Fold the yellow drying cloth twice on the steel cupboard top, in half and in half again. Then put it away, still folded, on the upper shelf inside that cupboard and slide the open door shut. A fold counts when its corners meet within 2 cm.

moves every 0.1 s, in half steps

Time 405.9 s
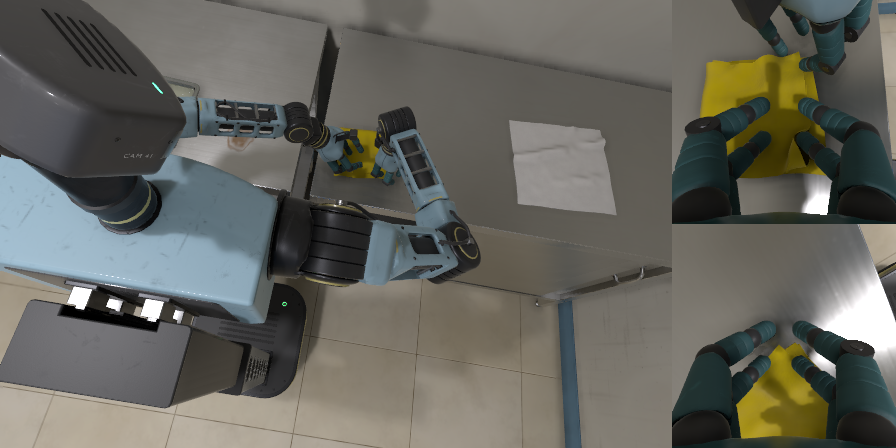C568 R558724374516599501436511424014t519485631i519515631m481515630r481479631e566661299 L532720381568573507493515401024t518520631i519480631m481480631r481521631e424656357

L500516500
hold
hold
hold
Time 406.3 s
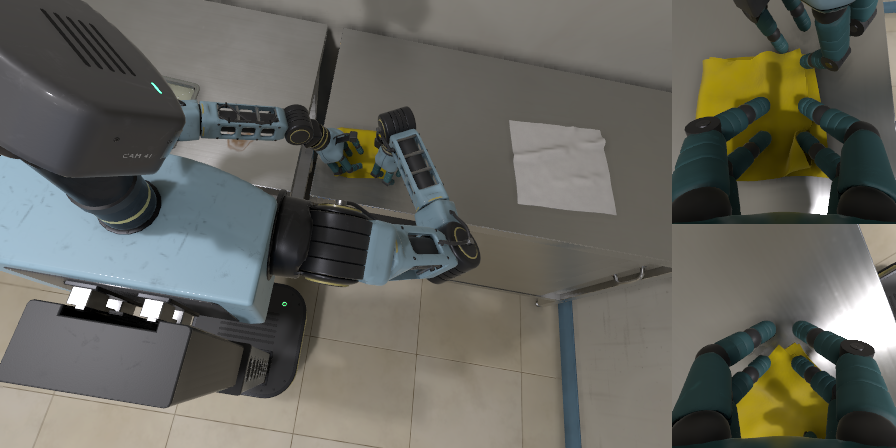C568 R558724374516599501436511424014t519485631i519515631m481515630r481479631e566661299 L533721381568573507493515401024t518520631i519480631m481480631r481521631e426656356

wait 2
L498496496r500499501
L498492492
L495490486
L493488476
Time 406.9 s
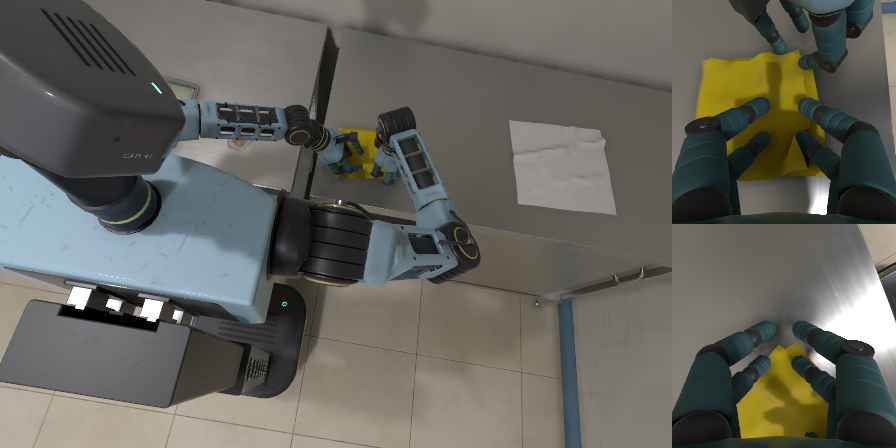C568 R558724374516599501436511424014t519485631i519515631m481515630r481479631e566661299 L533721380568573507493515401024t518520631i519480631m481480631r481520631e425656356

L493486472
L495482470
L501474478
L510468490502500500500
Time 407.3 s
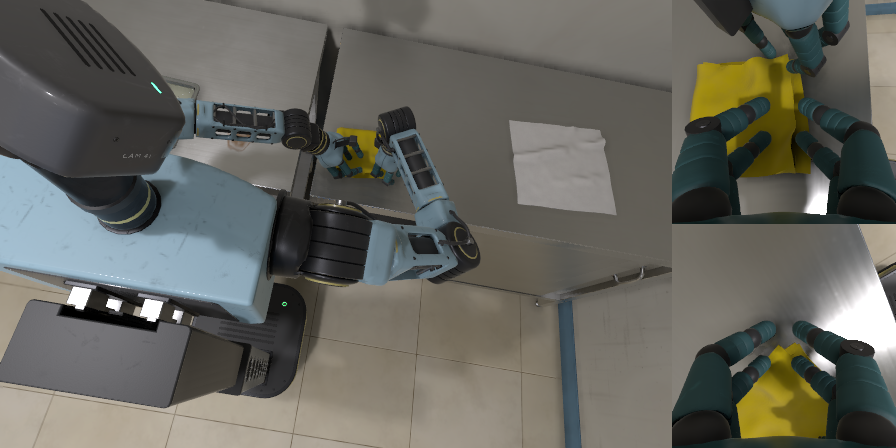C568 R558724374516599501436511424014t519485631i519515631m481515630r481479631e566661299 L532718376568573507494516401024t518520631i519480631m481480631r481520631e422656358

L518470509506500500500
L525478523508500500500
L521494529508500500500
L513504527
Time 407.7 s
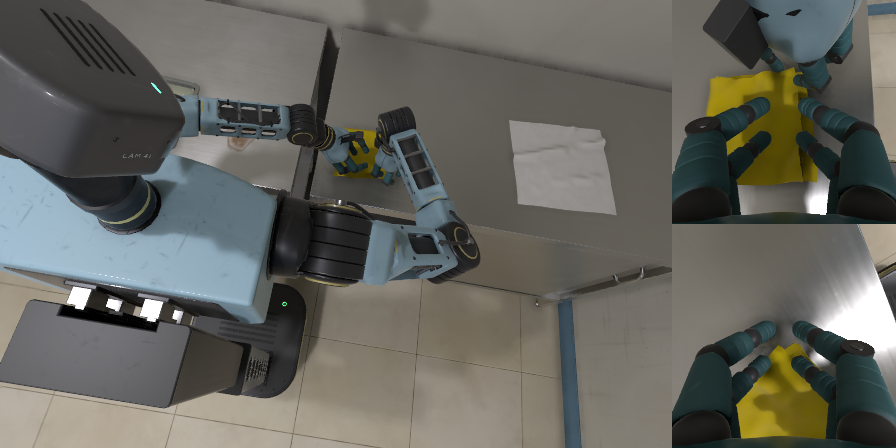C568 R558724374516599501436511424014t519485631i519515631m481515630r481479631e566661299 L535715378567573509493519402024t518520631i519480631m481480631r481520631e426654357

L505506518
hold
hold
hold
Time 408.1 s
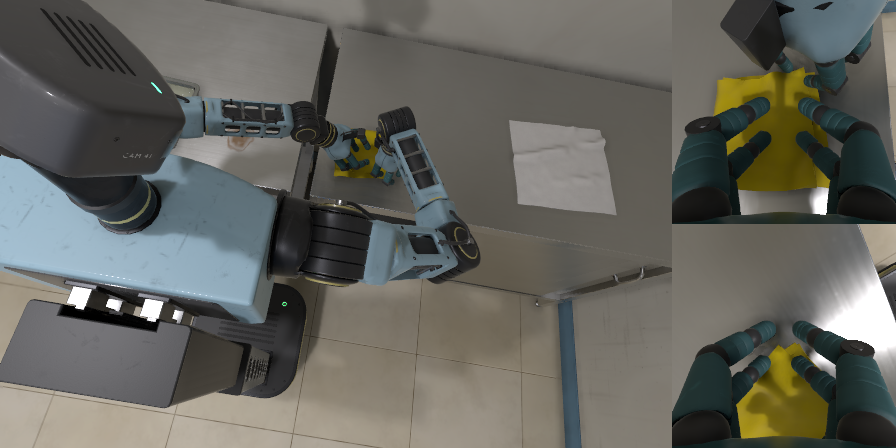C568 R558724374516599501436511424014t519485631i519515631m481515630r481479631e566661299 L536716381568573510494520402024t518520631i519480631m481480631r481520631e428654356

hold
R498500498 L498510496
L498520494
L498526494
L498524496
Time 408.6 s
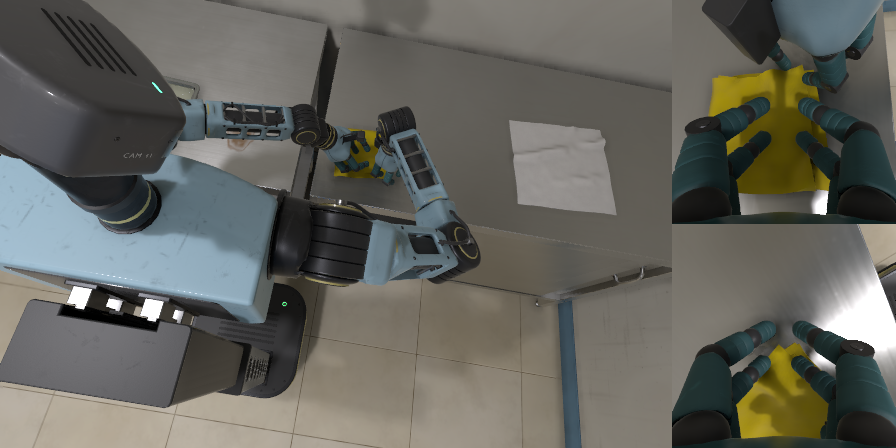C568 R558724374516599501436511424014t519485631i519515631m481515630r481479631e566661299 L536718381568573510494520402024t518520631i519480631m481480631r481520631e429655355

L496520498
L496516498
L496510498
hold
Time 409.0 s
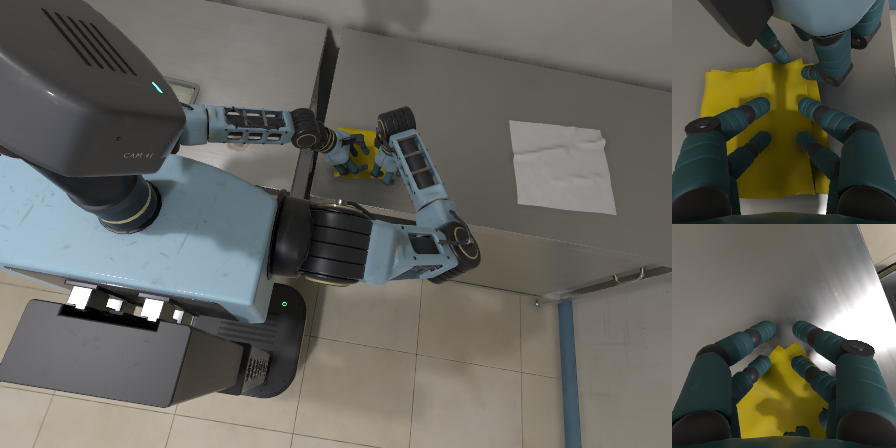C568 R558724374516599501436511424014t519485631i519515631m481515630r481479631e566661299 L536721381568573510494520402024t518520631i519480631m481480631r481519631e429656353

L496502498
L494500498r500501499
L490500500
L490500500r500502500e492496508
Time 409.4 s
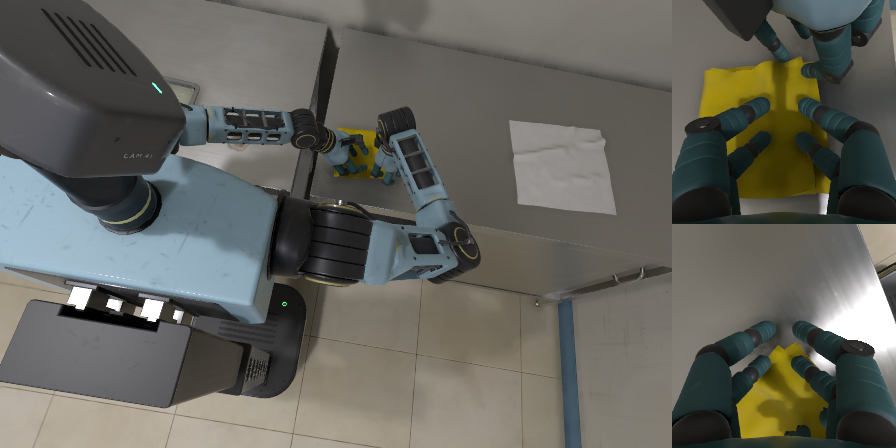C568 R558724374516599501436511424014t519485631i519515631m481515630r481479631e566661299 L536721381568573510494520402024t518520631i519480631m481480631r481519630e429656353

L488500501
hold
L488500499
hold
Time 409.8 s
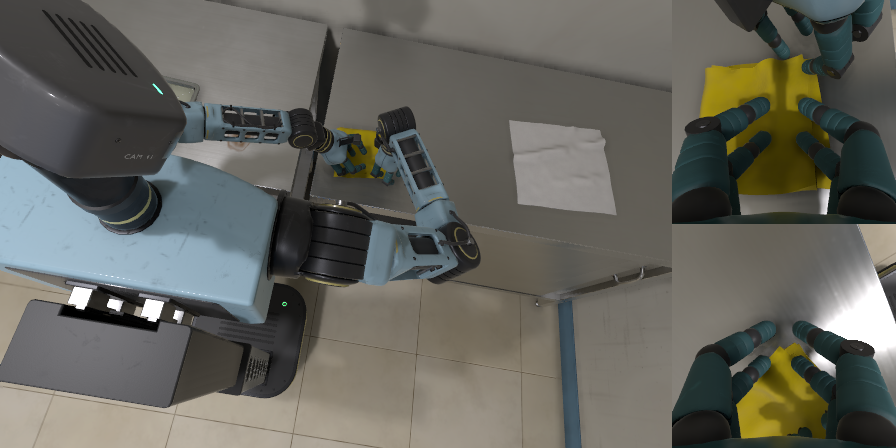C568 R558724374516599501436511424014t519485631i519515631m481515630r481479631e566661299 L535721381568573510494520402024t518520631i519480631m481480631r481520631e428656355

L490500498
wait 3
Lr500501501
hold
L494498500
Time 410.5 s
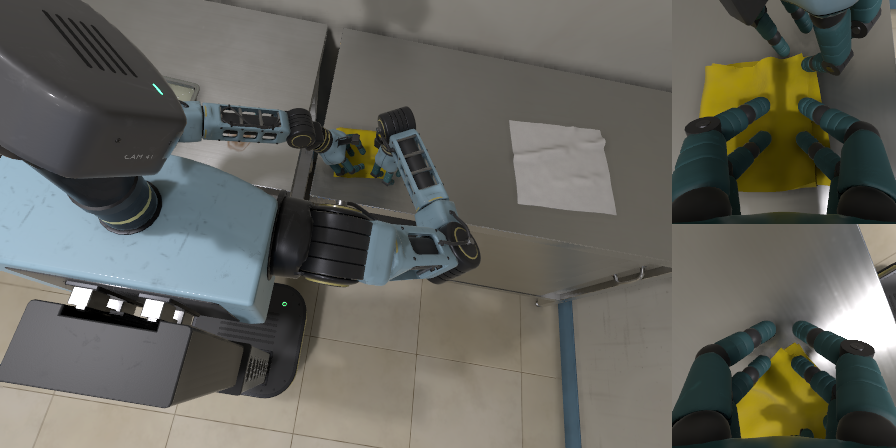C568 R558724374516599501436511424014t519485631i519515631m481515630r481479631e566661299 L534722381568573510494520402024t518520631i519480631m481480631r481520631e427656355

L492498500
hold
L490500500
L490500498
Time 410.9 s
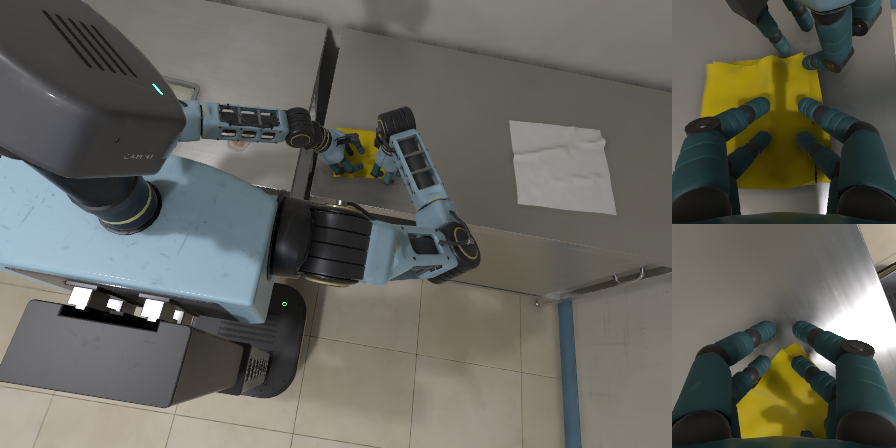C568 R558724374516599501436511424014t519485631i519515631m481515630r481479631e566661299 L533721381568573510494520402024t518520631i519480631m481480631r481520631e426656356

L490500498
Lr500502500
Lr500502500
hold
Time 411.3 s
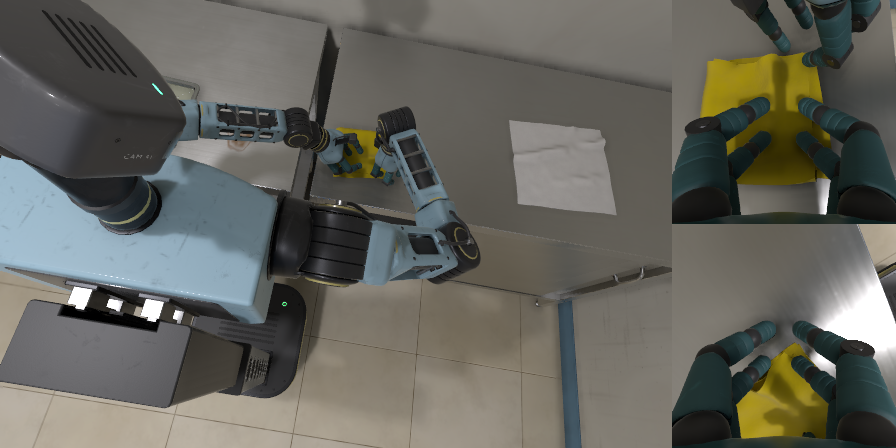C568 R558724374516599501436511424014t519485631i519515631m481515630r481479631e566661299 L532721381568573510494520402024t518520631i519480631m481480631r481520631e425656356

hold
L498492498t500496500i500504500m500506499r500496500
L496484498m500506500
L496476494t500496500i500504500m500505500r500495500
L497470488m500503499r500497499
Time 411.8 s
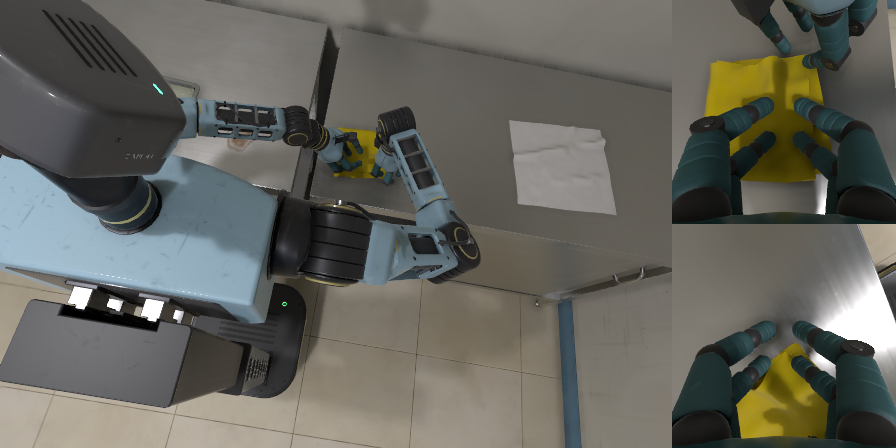C568 R558724374516599501436511424014t519485631i519515631m481515630r481479631e566661299 L532719381568573511494520402016t518516631i519484631m481485631r481516631e424656357

L499476476488504501500t500493498i500510497m500510496r500490496
L499486468478506501500t500498499i500502499m500504499r500497499
L498496464476506501500t500495499i500507498m500508498r500492498
L497502468t500503501i500497502m500495502r500504502
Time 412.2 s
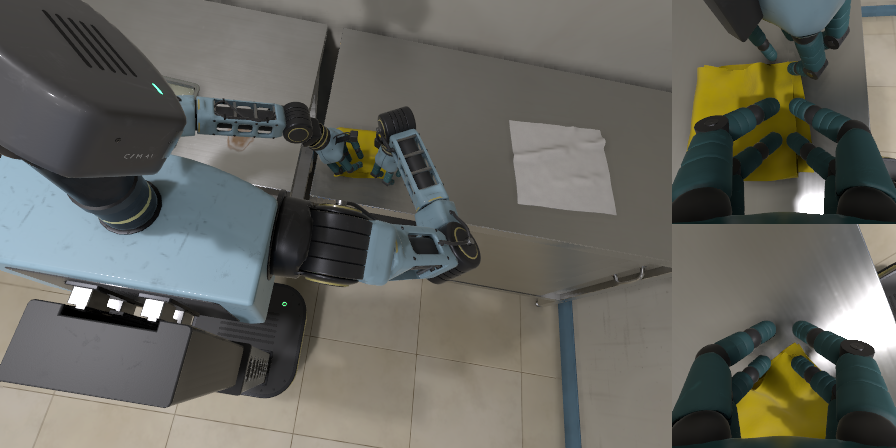C568 R558724374516599501436511424014t519485631i519515631m481515630r481479631e566661299 L532717377567574502491511401006t518511630i519489629m481492629r481509629e423656358

L497502476
hold
hold
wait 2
L498506498
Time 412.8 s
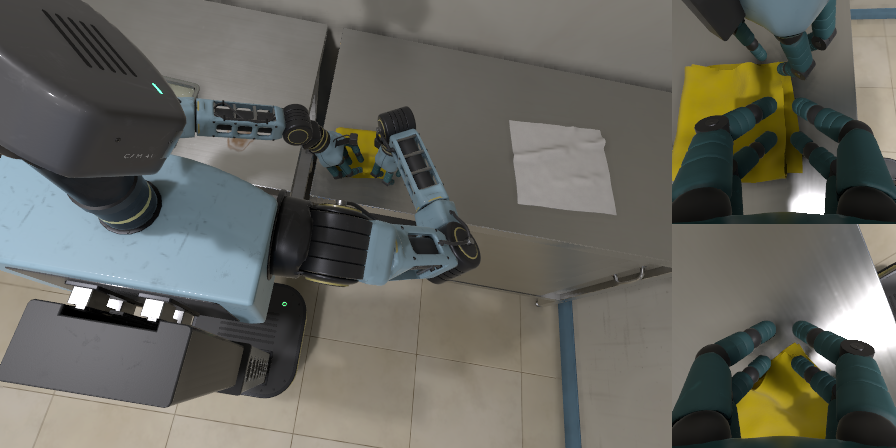C568 R558724374516599501436511424014t519485631i519515631m481515630r481479631e566661299 L532718374567574500491508401012t518515631i519486631m481486631r481514631e423656358

L498516498
L498520498
L498520498
L498516496
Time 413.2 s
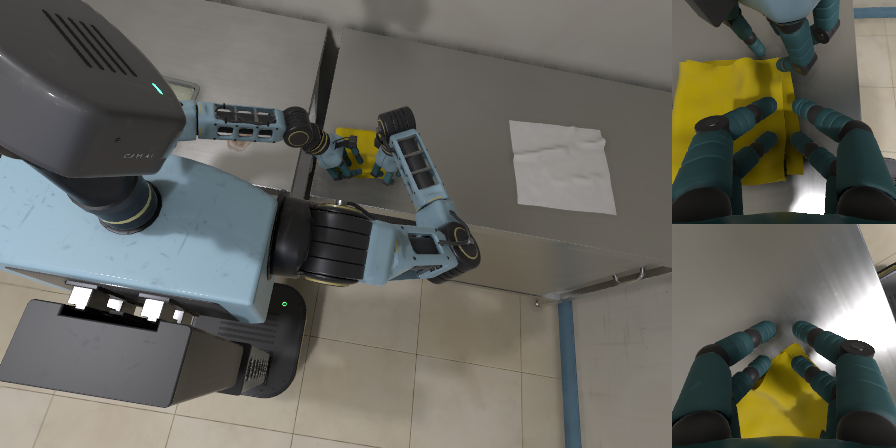C568 R558724374516599501436511424014t519485631i519515631m481515630r481479631e566661299 L532721374567574500491508401013t518515631i519486631m481486631r481514631e424657356

L498514496
hold
hold
hold
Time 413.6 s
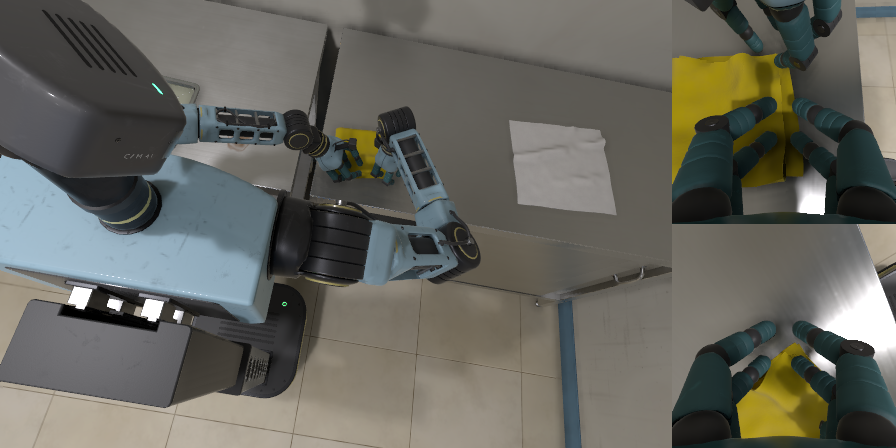C568 R558724374516599501436511424014t519485631i519515631m481515630r481479631e566661299 L532722374567574500491509401013t518515631i519486631m481486631r481514631e424658355

hold
Lm500507500
Lm500509498
Lm500509497
Lm500507497
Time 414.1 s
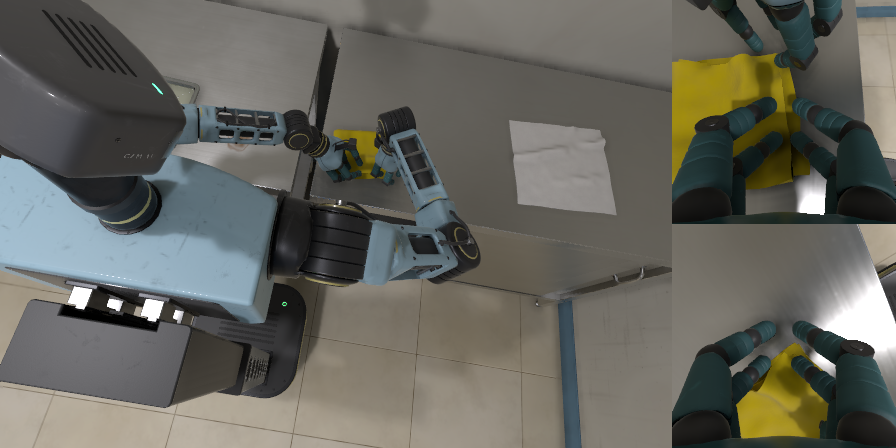C568 R558724374516599501436511424014t519485631i519515631m481515630r481479631e566661299 L532722374567574500491509401013t518515631i519486631m481492630r481515631e424658355

hold
Lm500503499
hold
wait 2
L498494498e500490504
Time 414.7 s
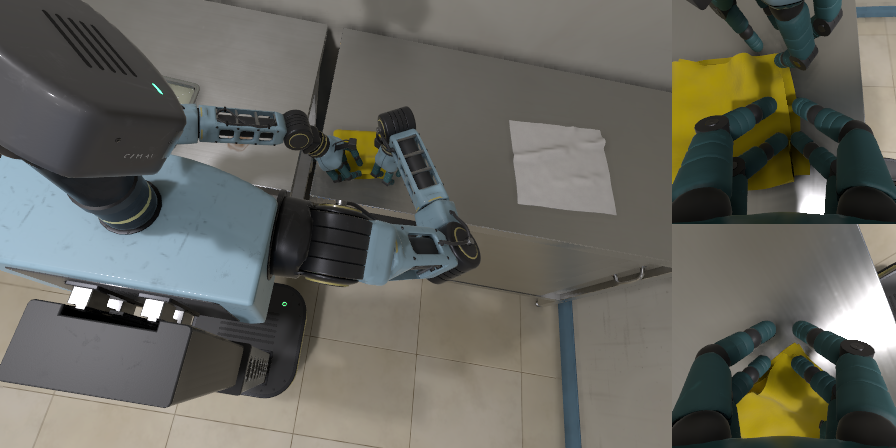C568 R558724374516599501436511424014t519485631i519515631m481515630r481479631e566661299 L532723374567574500491509401013t518515631i519486631m481496628r481515631e424658355

L498486498
L498478498
L496472498
L496470498
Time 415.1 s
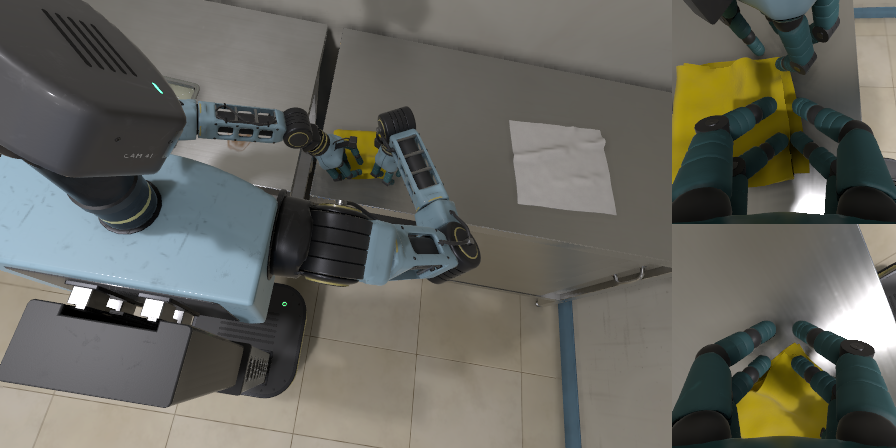C568 R558724374516599501436511424014t519485631i519515631m481515630r481479631e566661299 L532720374567574500491509401013t518515631i519486631m481497628r481515631e424656357

L498470498
L498478498
hold
hold
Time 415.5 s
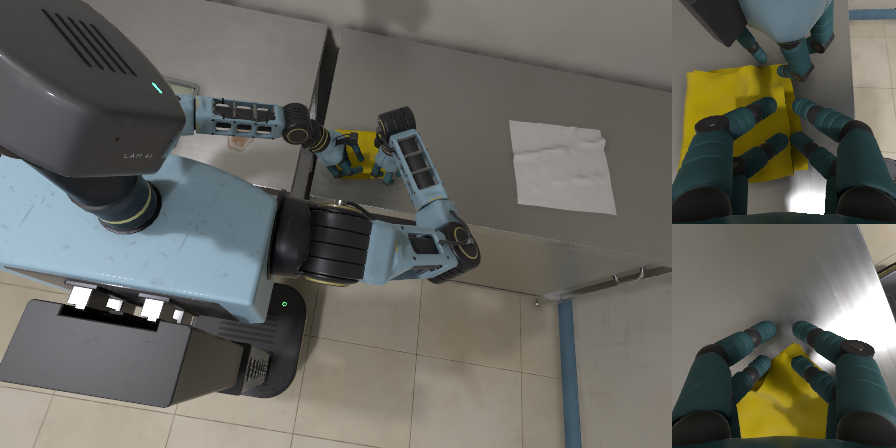C568 R558724374516599501436511424014t519485631i519515631m481515630r481479631e566661299 L532716374567574500491509401013t518515631i519486631m481497628r481515631e423655359

hold
hold
R500496498 L475490515
R500490498 L451484532
R498482498 L426476551
